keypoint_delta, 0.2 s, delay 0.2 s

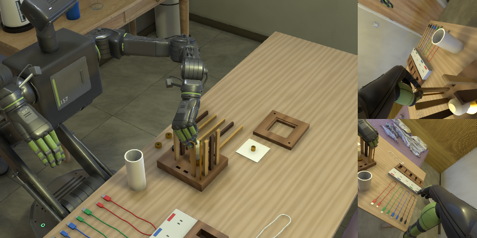R -377 822 879, 0 100 0, 80 0 -60, 96, tips 15 -12 123, 21 106 124, 4 106 125, -13 107 122, -28 104 102. L 13 947 1025, 35 90 -27, 61 0 79, 0, tips 15 -38 124, 16 -55 125, 7 -44 70, -10 -41 62, -21 -40 56. Base. Camera 1128, -2 64 77, 100 3 0

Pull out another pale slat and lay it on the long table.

R500500500500500500500500500 L501497500503499504497499497t502484494i503515494m500500495r500500495l500499497 B500500500
